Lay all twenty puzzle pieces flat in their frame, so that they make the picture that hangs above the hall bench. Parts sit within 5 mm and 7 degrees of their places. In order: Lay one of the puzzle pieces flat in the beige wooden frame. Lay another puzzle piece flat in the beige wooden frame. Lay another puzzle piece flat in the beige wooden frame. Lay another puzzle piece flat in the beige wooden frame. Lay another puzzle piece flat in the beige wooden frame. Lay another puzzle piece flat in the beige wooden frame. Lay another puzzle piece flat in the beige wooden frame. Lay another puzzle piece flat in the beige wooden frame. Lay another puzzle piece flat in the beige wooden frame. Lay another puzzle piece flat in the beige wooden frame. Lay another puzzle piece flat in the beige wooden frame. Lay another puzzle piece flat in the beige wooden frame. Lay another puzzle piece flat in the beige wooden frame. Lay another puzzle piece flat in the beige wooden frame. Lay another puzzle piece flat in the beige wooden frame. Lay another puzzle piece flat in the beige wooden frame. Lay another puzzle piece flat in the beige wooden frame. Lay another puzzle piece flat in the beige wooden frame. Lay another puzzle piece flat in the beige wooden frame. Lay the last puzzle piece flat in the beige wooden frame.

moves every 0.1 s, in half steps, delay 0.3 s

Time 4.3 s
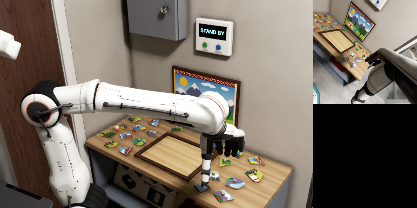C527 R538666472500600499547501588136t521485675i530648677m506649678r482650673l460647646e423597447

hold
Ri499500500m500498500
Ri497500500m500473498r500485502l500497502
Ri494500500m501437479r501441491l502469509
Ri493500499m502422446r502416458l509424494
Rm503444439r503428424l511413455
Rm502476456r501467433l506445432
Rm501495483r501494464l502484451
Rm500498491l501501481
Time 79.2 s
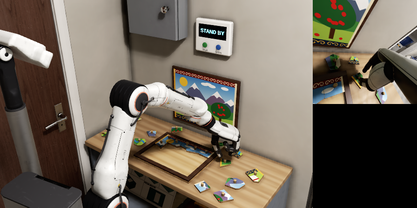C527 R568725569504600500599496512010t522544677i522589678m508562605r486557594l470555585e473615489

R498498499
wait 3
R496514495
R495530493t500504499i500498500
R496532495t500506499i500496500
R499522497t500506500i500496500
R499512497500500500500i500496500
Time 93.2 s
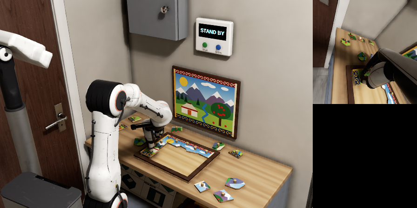C527 R482726590500600504476496597000t521552677i523581678m509562595r486559585l470557577e457609477

R501508498
R500508500
R496504500
R490502501
R489502503
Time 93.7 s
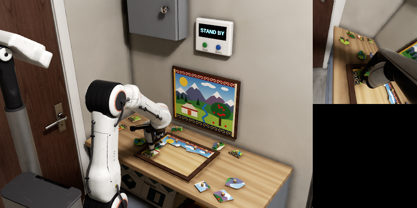C527 R482728590500600504480496598000t521552677i522581678m509562596r486559585l470557577e457609477

R492502502
R496502500
Rt501503499i501497499l500500501
Rt500501500i500499500l500500501
R499498497t500499500i500501500l500500499
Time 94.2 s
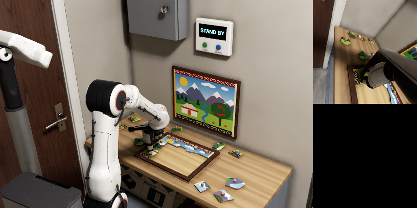C527 R480730591500600504480496598000t521552677i522581678m509562596r486559585l470557577e457609478

Rt500498500i500502500l500500499
Rt500498500i500502500
R500498500t500497500i499503500
R501494498t500493500i499506500m500500503r500499502l501500502
R501486498i499505500r500498504l501498504
R507476492500498500500m499501505r500498505l501498504
R519466478500494500500m499500503r500499504l501498504
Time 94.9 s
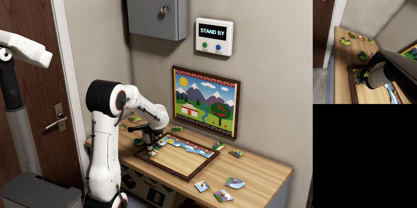C527 R480729591500600504480496598004t521548677i522585678m509562597r486558586l469557577e457609478

R537462459500490500500t501500500m500500503r500500503l501500502
R562468434500484500500m500500503r500500503l501500502
R582478415499478502500m500500503l500500502
R592484405497476501500m500500503l500500502
R591488402497476501500
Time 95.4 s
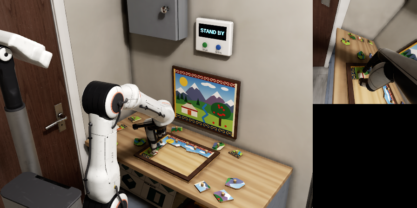C527 R488721582500600505472495596010t521544677i522589679m509562602r486557592l470555583e456608471

R590492401497476501500
R590498404495476502500
R592504405493476501500
R592510405496476500500
R591516402496476500500
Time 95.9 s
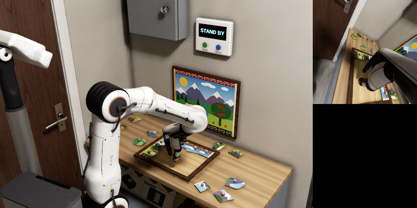C527 R512718557499600506452494587010t522544677i522589679m509562605r486557593l470555584e462608470

R581520412495478502500
R562518434495482502500
R541518456494488499500
R516520479
R501518494
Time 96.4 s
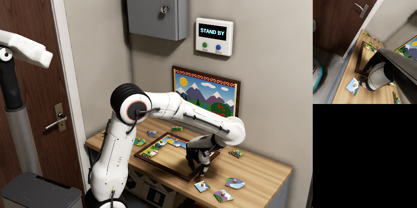C527 R534722533497600506435494576010t522544677i522589679m509562605r486557593l470555584e478613472

hold
hold
R498498499500500500500
hold
R499506502
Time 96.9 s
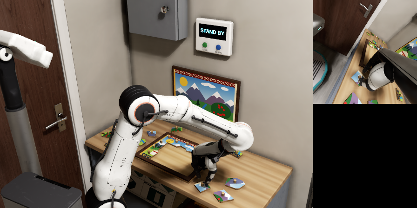C527 R536725531498600503433496574010t522544677i522589679m509562605r486557593l470555584e481614473

R496520503
R495530504t500506500i501494500
R496530503
R497520501t500506500i501493500
R497510501t499506500i500493500
R497504501t499506500i500494500
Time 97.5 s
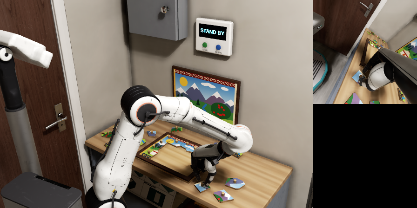C527 R535730531498600503433496574006t522547677i522586679m509562605r486557593l470555584e483615474

Rt499504499
Rt500505498i501495498m500500499l501501499
Rt500507497i501492497m500499495r500501496l501501497
Rr500500496l501501496
Rt500509498i501491498m500500495r500500496
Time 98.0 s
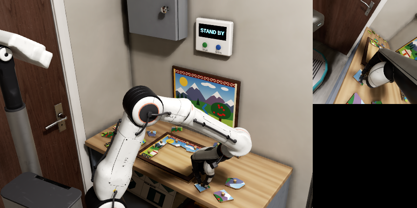C527 R535732532498600503433496574000t522551678i522581679m509562605r486557593l470555584e483615474

Rm500500495r500500496l501501496
R497500501
R497498501m500500496r500501496l500501497
R498494499m500500496r500501496l500501497
R497484498
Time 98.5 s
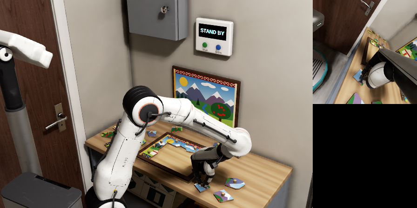C527 R535732532498600503433496574000t522551677i523580679m509562598r486557588l470557579e483615474

R497472498m500501497r500501497l500501497
R499464502500510500500
R500462512500528500500r499502498
R499462522500542500500
R499468531500554500500
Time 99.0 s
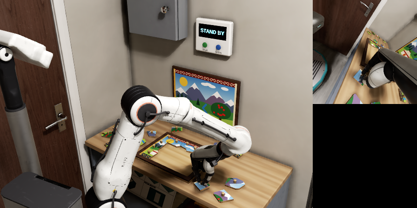C527 R535728532498600504434496575000t521551677i523580679m509563593r486558583l470558575e480614473

R500478537501560498500
R500486537501564498500
R500490537501564498500
R499492538502564497500
R500492537502562497500
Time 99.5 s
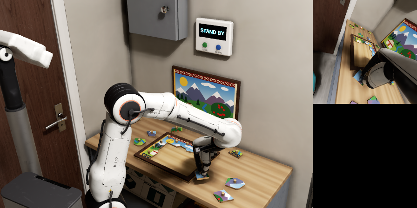C527 R536720540499600503475497597000t521551677i523580679m509563592r486559581l469559574e466609468

R500494532502558497500
R500496530502552497500
R500496525503542495500
R501496519502534497500
R499498513499528497500t502509498r500501500
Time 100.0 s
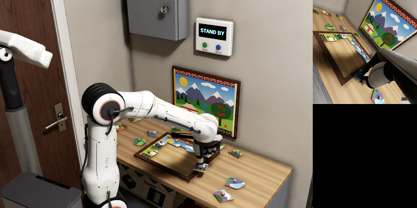C527 R537719549500600502531498595000t521551677i523580679m509563592r486559581l469559574e454607464

R499498513499526497500
R500498516502526497500
R501498514501524498500
R499500513498520499500
R499500513499520497500
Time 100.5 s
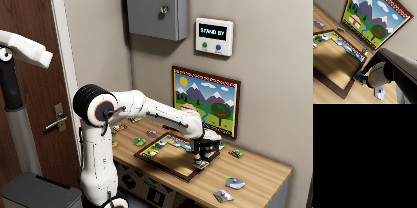C527 R538719553502600502559497581000t522552678i523580679m509563592r486560582l469559574e451607462

R500500512501522498500
R500498512500522500500
R500500512500522500500
R501500514500526500500
R500500516500528500500
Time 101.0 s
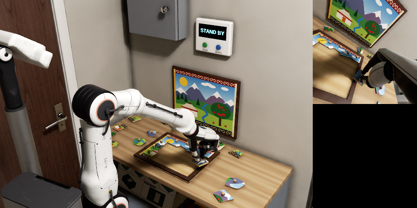C527 R538719557503600502574496567000t522552678i523580679m509563592r486560582l469559574e451607463

R502498517499530497500
R502500517499532497500
R501502523500542500500
R503504531500554500500
R502504538498562499500
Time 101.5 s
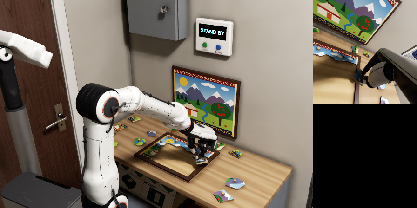C527 R538719561504600501589496545000t522552678i523580679m509563592r486560582l469559574e454607468

R501506539498564499500
R502508538498564499500
R501510535497562501500
R499518527499550502500
R496528519499538502500
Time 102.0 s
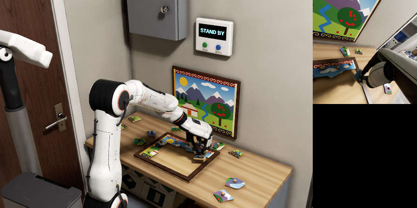C527 R539720569504600500600496493000t522552678i523580679m509563592r486560582l469559574e461612487

R499528506499520502500
R499522502
R499512497
R501504498500500500500
hold
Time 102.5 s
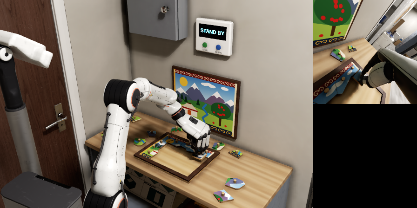C527 R539725575504600498591496459000t522552678i523580679m509563592r486560582l469559574e466618500

hold
R500496496501502498500
R499494493501506494500
R498498495
R499504497
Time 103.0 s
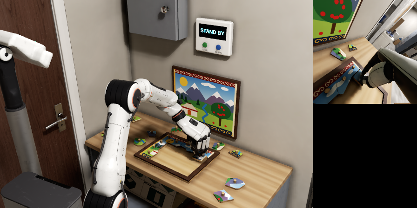C527 R539727574504600497591496459000t522552678i523580679m509563592r486560582l469559574e466619501

R501508498
R501508498
R501506498
R503502499
R504500500
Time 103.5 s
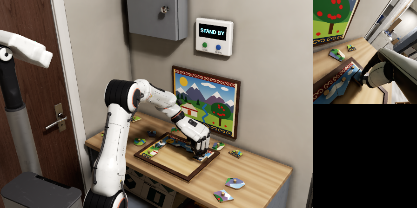C527 R539728574506600498590494456000t522552678i523580679m509563592r486560582l469559574e466619502

R504500500
R504502497
Rt501506498i501493498
R501498498t500502499i500498499
Rt500499500i500501500
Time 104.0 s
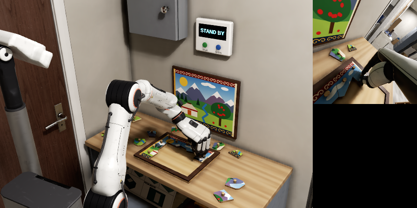C527 R540729574506600498590494456000t522552678i523580679m509563592r486560582l469559574e467620503

Rt500499500i500502500
Rt500498500i500502500
Rt500498500i499502500
R501494498t500495500i499506500m500500502r500499502l500499502
R501488498t500493499i499509499m500501505r500500504l501497504
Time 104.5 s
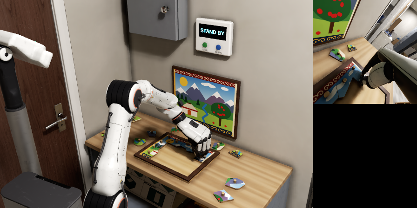C527 R540729574506600498590494456001t521550678i523581679m509563592r486560582l469559574e467620503

R500480496500498500500t500496499i499507499m500501506r500500506l501497505
R502468480500488500500i500503499m499501506r500499505l501497505
R507460463500474500500m500497507r500500505l501498504
R515462437499458502500m500498506r500500503l500500502
R518468414499444502500t500501500m500499505r500500503l501500502
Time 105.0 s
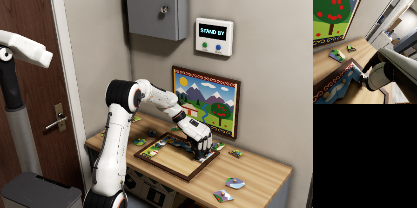C527 R541726574506600498591493458012t521543677i522589678m509564597r486560587l470556578e466618499

R521466402499438502500l500501502
R522462403499438502500r500499502
R520470419500450500500r500499502l500501502
R513478436500462500500
R510482446500466500500r500499502
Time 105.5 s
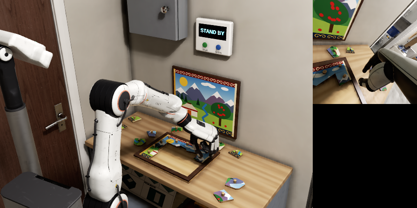C527 R546717554505600499600495505010t521544677i522589678m509562605r486559591l470555583e455608469

R511486451500468500500r500499501
R512496458498474499500
R510506466498480499500
R508508470500482500500
R506508469500482500500
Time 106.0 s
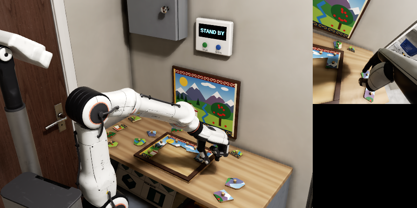C527 R549712539505600501591495540010t521544677i522589678m509562605r486557594l470555584e446607458

R508508470500484500500
R508510470499482502500
R508512470499482502500
R509512468500482500500
R509514468500482500500
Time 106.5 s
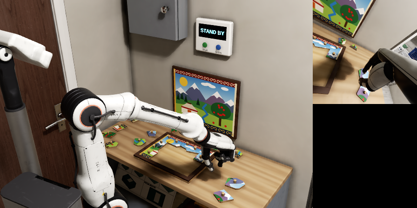C527 R551714531505600501583495555010t521544677i522589678m509562605r486557594l470555584e444607457

R508512470500482500500
R508512470502482501500
R508512470502482501500
R510516469500482500500
R511522465500484500500
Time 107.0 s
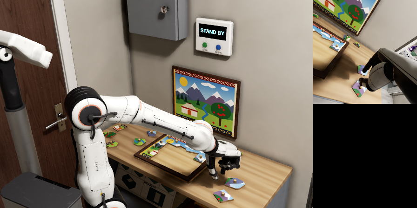C527 R554718523504600502572496569010t521544677i522589678m509562605r486557594l470555584e446607459

R510524466500488500500
R505524480
R501520494499498502500
hold
hold
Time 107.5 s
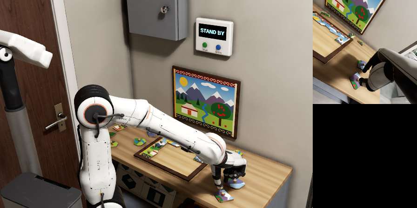C527 R556723515504600503562495579010t521544677i522589678m509562605r486557594l470555584e452607461

R498498499
hold
hold
hold
R499500502
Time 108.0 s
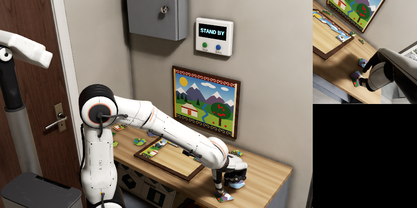C527 R556725515503600503561496579010t521544677i522589678m509562605r486557594l470555584e453607461

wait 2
R498516499
R498532499t500503500i500498500
R498532499t500505500i500496500
R497524498i500496500
R498514499t500504500i500496500
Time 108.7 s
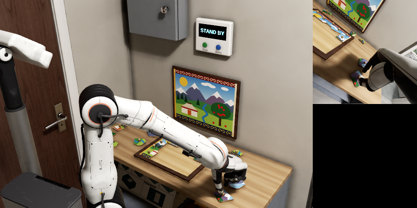C527 R556728515503600503561496579010t521544677i522589678m509562605r486557594l470555584e456607462

R500506500t500504500i500496500
Rt500504500i501496500
Rt500504500i501495500
Rt500505500i500499500
Rt500506500
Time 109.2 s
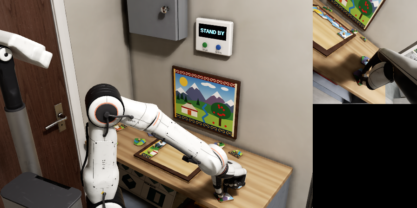C527 R556732515503600503561496579001t522550677i522583678m509562605r486557594l470555584e458607462

Rt500504499i500496499r500500499
Rt500506497i501492497m500500495r500500496l501501497
R499502502i501491497l501501496
R497498501t500507498i501491498r500500496
R497492501m500500496r500500496l501501496
